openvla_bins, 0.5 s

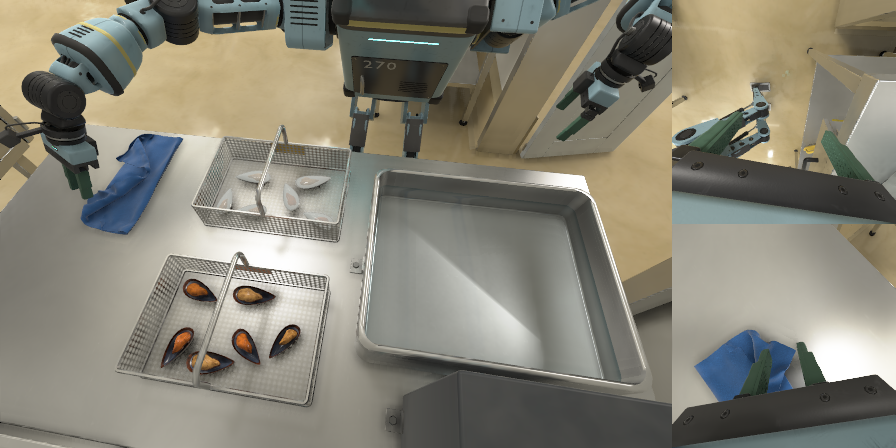R -573 -80 728, -24 77 59, -81 -49 31, 36. L 567 -260 808, -19 46 87, -33 80 -50, 110. Camera 1514, -1 -52 -85

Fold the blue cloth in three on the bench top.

124 140 145 127 126 124 86 128 128 128 128 128 128 255
